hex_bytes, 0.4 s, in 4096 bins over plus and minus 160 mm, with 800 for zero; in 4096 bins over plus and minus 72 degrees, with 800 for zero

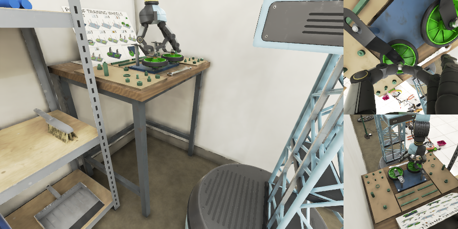R -73 113 813, 6 100 1, 96 -6 28, 8, tips 0 -19 158, 30 107 170, 0 13 160, -30 105 171. Base. Camera 1012, 2 49 87, 100 -3 0

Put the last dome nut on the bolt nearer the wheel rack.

7FF7FF810800800800F378007D780A80080080080083881C800800800800800800
